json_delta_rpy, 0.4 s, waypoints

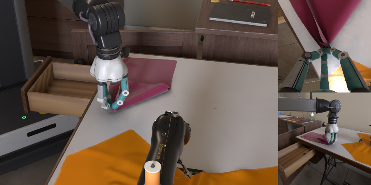R 1018 -35 787, 0 0 -100, 100 0 0, 0, tips 0 -6 147, 8 6 147, -6 3 146. Camera 1883 -502 1458, -71 46 -54, 54 84 0

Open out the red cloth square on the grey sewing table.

{"arm": {"position": {"x": 0.6, "y": -0.2, "z": -0.1}, "rotation": {"roll": -0.1, "pitch": -0.1, "yaw": 0.0}, "grip": 0.16, "thumb": {"thumb_x": 0.0, "thumb_y": -14.4, "thumb_z": -1.3}, "index": {"index_x": 11.1, "index_y": 4.9, "index_z": -0.7}, "middle": {"middle_x": -12.1, "middle_y": 8.4, "middle_z": 0.2}}}
